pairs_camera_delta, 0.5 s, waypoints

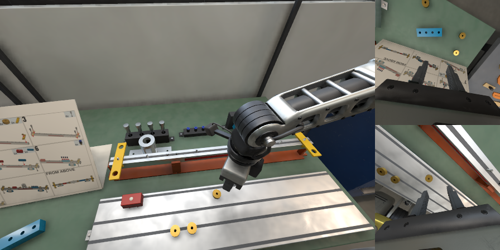R 117 143 392, 1 70 72, 51 -62 59, 46. L -521 154 307, 1 69 72, -95 22 -20, 46. Base. Head -7 46. Camera 504, 0 -70 -72

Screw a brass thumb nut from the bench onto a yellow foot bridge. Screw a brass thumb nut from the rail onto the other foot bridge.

R: position x=-27 y=+40 z=+23 rotation rx=+0.0 ry=-5.9 rz=-5.2 | L: position x=-70 y=+95 z=+53 rotation rx=-0.4 ry=-3.0 rz=-2.2 | base forward=+0 left=+0 turn_left=+0.0
